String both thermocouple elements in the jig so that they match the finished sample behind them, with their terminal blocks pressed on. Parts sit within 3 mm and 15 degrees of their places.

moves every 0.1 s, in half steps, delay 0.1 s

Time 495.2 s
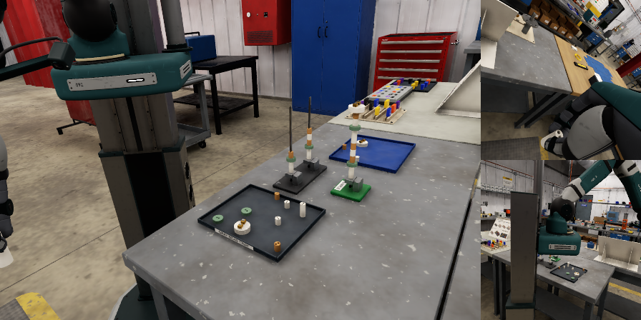C525 R444543313500600499521499402006t516535624i521556625m504555625e422427401

R550498580500488500500
R550498580500486500500
R553500580501484499500
R553500580501484499500
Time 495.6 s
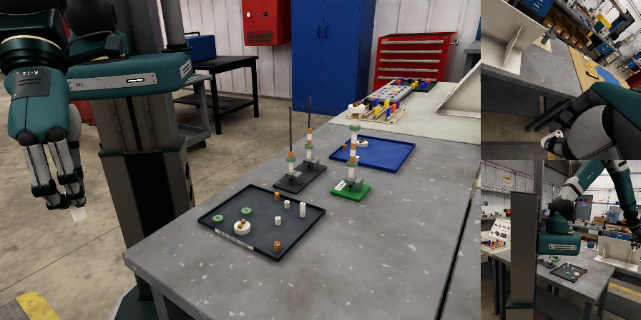C525 R454542330500600499531499405006t516535624i521556625m504555625e425422410

R552502581501484499500
R552502581503482500500
R552502581501482501500
R552502581501482499500
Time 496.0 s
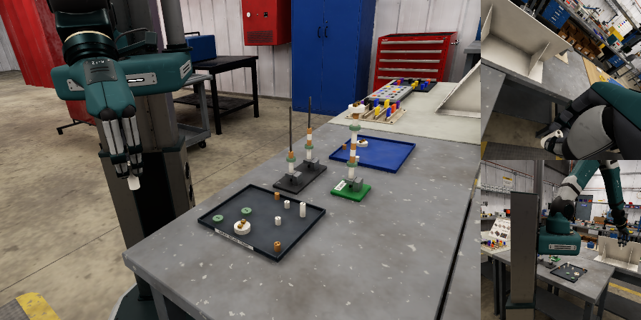C525 R465543348500600499543499410006t516535624i521556625m504555625e428418418

R553500580501480499500
R553500580500480500500
R554500581500478500500
R554500581501478499500
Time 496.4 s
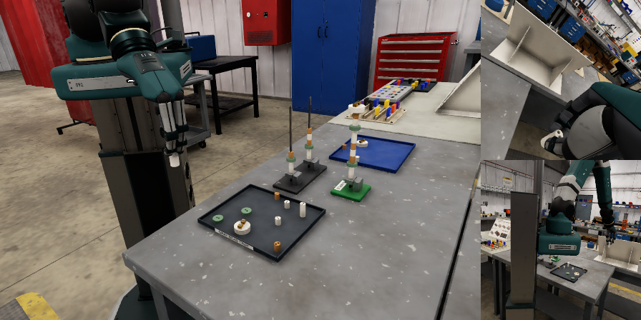C525 R475543364500600499556499417005t515535624i521556625m504555625e430415425

R556500580501478499500
R556500580501476499500
R557502578501476499500
R559502580501476499500
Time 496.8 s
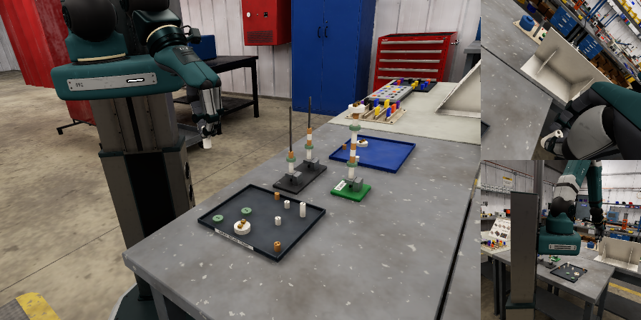C525 R486543381500600499569499428005t515535624i521556625m504555625e433414431

R557500581501474499500
R556500583500474500500
R554500587501474499500
R552500587501474499500
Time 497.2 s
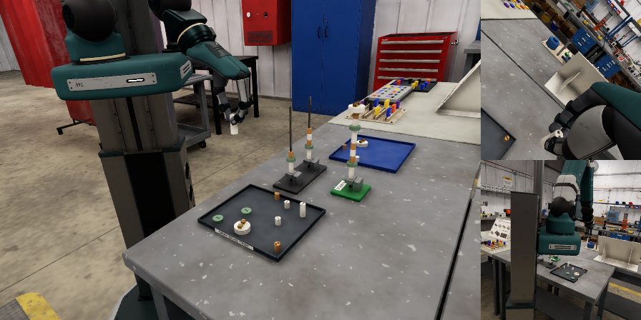C525 R497543398501600499582499443005t515535624i521556625m504555625e437414436

R552500587501474499500
R550502588501474499500
R547502588501474499500
R549500590501474499500
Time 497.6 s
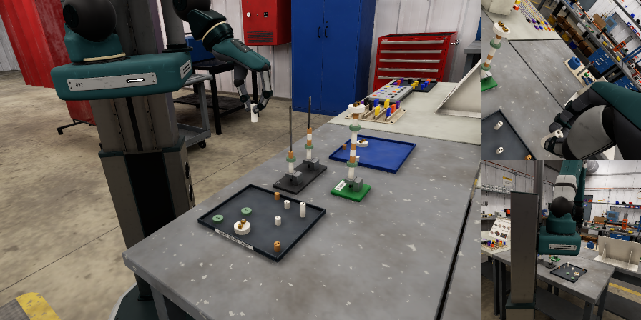C525 R507544415501600499591499460005t515535624i521556625m504555625e440414441

R552498587503476500500
R553496585503476500500
R553498585501476499500
R552500587501476499500
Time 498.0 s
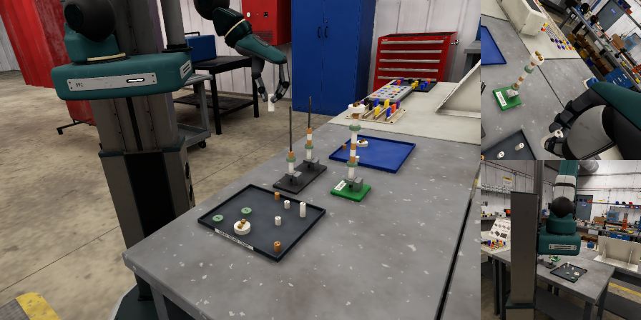C525 R518543433501600499597499477005t515535624i521556625m504555625e445415447

R552500587501478499500
R552498587501478499500
R552498587501478499500
R552500587501480499500
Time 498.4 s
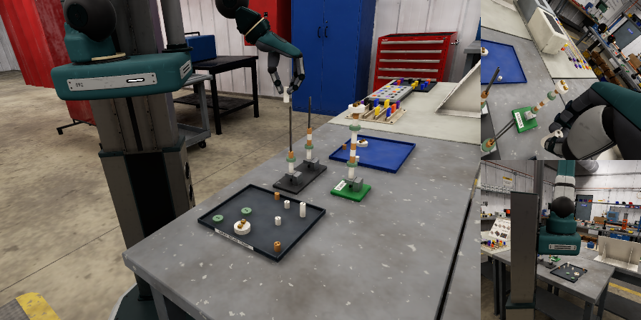C525 R528543450501600500600499493005t515535624i521556625m504555625e450417452

R550502585501482499500
R550502585500482500500
R550500585500482500500
R549500584501484499500
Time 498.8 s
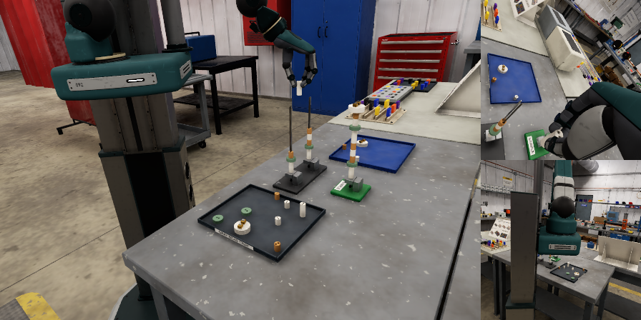C525 R539543467501600500600499507005t515535624i521556625m504555625e457421458

R542500574501486499500
R532502561500488500500
R521510538
R508518517501498499500
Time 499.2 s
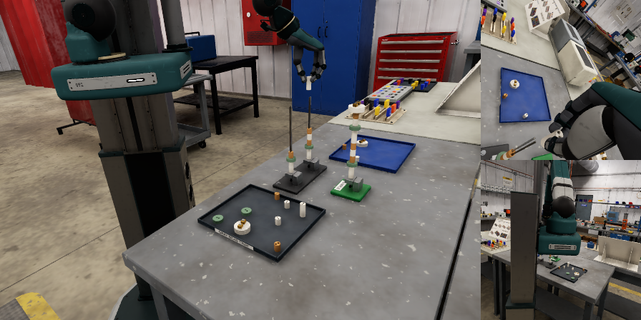C525 R547545480501600500599499515005t515535624i521556625m504555625e462425463

R501514507
hold
hold
hold
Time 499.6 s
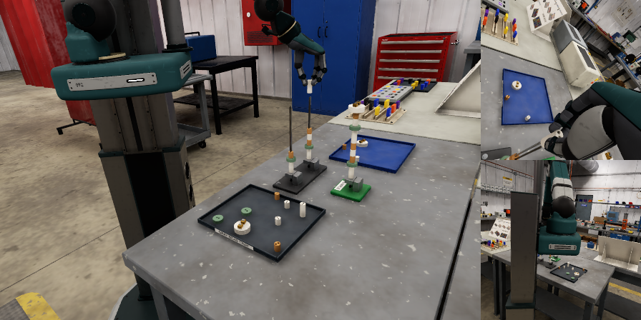C525 R547546480502600500599498516005t515535624i521556625m504555625e463426463

R500504500
R501508499
R501510499500500503500
R501510499
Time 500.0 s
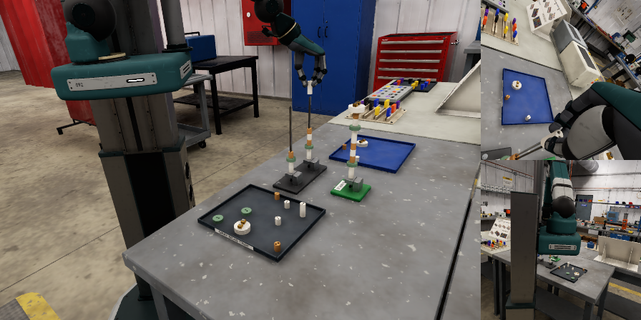C525 R547548480501600500599499515005t515535624i521556625m504555625e464427463

hold
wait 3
R499500501
R499502501
hold
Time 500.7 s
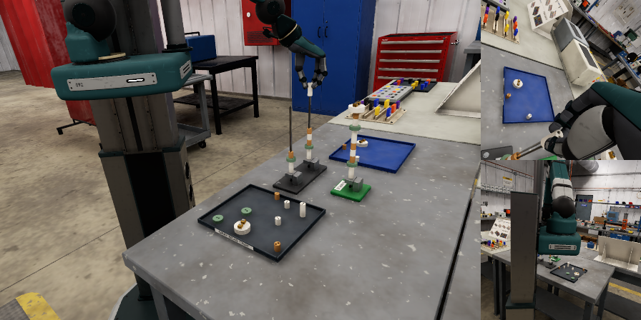C525 R547549480500600500599500515005t515535624i521556625m504555625e465427463

R500504500
R500504500
R500504500
R500504500
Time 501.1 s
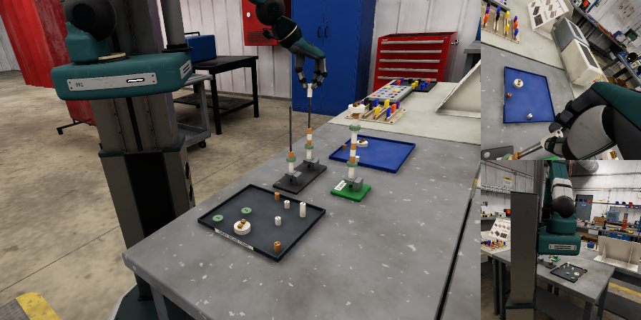C525 R547550480500600500599500515005t515535624i521556625m504555625e465428464

R500504500
R499504499
R497504500
hold
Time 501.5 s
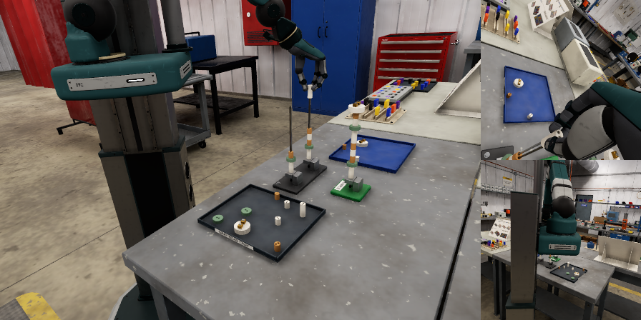C525 R547551480500600500599500515005t515535624i521556625m504555625e466428464

hold
R500500500t501504499i500497499m500499500
hold
hold
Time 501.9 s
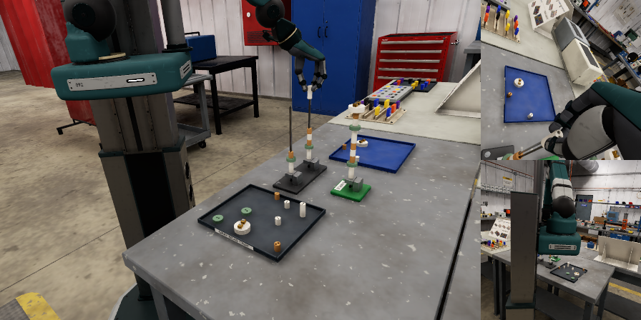C525 R547551480500600500599500515006t516535624i521556625m504555625e466428464

R500504500
R500508500
R499510499
R499512499
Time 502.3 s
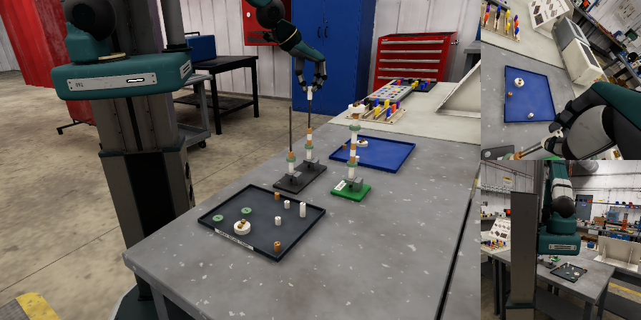C525 R547552480500600500599500515006t516535624i521556625m504555625e467429464

R499514501
R500516503
R500516500t500505498
R500516500
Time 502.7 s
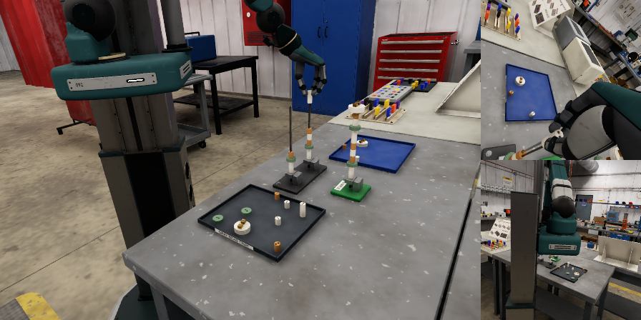C525 R547555480500600500599500515006t515535624i521556625m504556625e469431464

R500516500t501504499
R500514500
R499514501
R499512501
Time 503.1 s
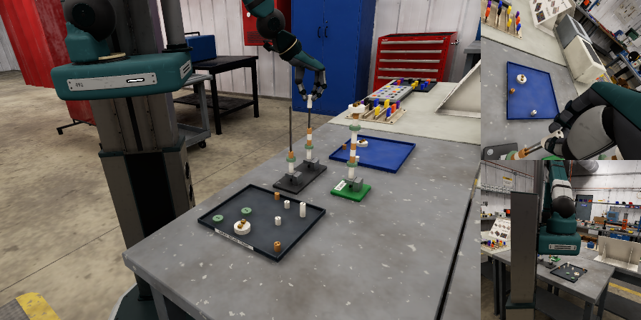C525 R547558480500600500599500515006t515535624i521556625m504556625e471433464

R500508500
R500506500
hold
hold
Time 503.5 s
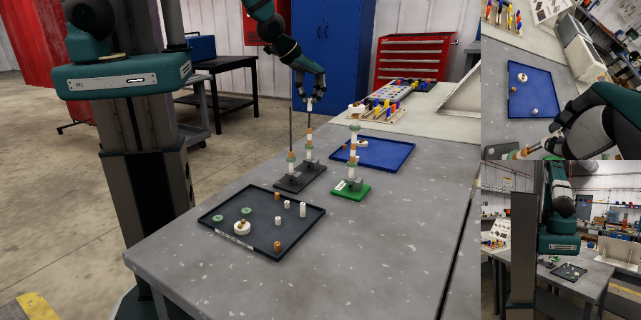C525 R547560480500600500599500515006t515535624i521556625m504556625e472434465

hold
Rt500502500i500499500m500499500
Rt500500499i500499500m500499500
Rt500498500i500502500m500502500
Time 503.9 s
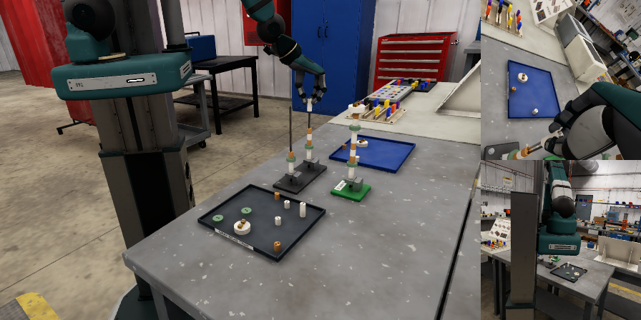C525 R547560480500600500599500515006t515534624i522556625m504556626e472434465

Rt500496500i500504500m500505500
Rt500490500i500513500m500514500
Rt500490500i500512500m500513500
Rt500494500m500508500
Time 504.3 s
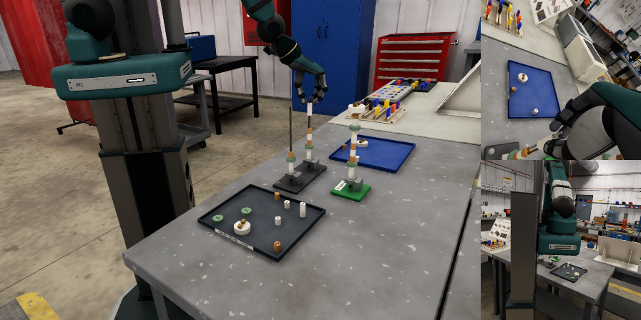C525 R547560481500600500599500515022t515528624i522564625m504565626e472434465

hold
hold
hold
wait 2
R500484500
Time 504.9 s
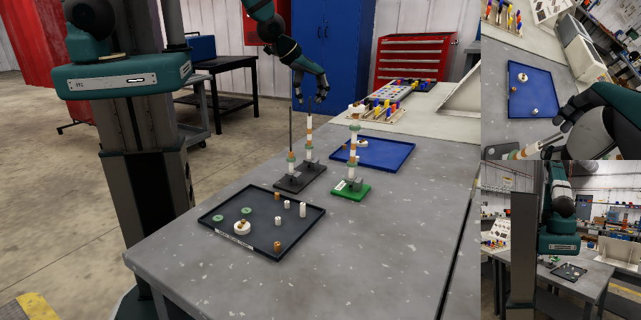C525 R547560480500600500599500515031t515524624i522569625m504570626e472434465

R499466499
R496448496
R492440486500502500500
R483452463500508500500
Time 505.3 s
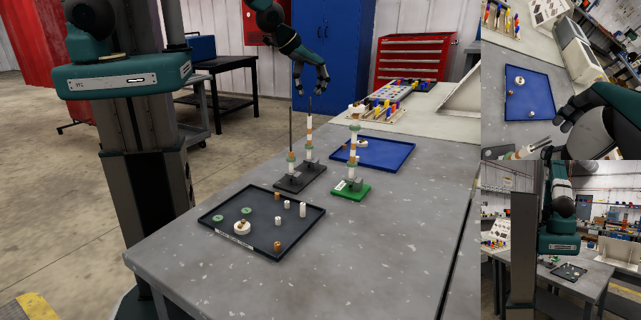C525 R546550479501600500599499515031t515524624i522569625m504570626e465428463

R474472442500512500500
R468488428500514500500
R467496423499516501500
R467500423499516501500
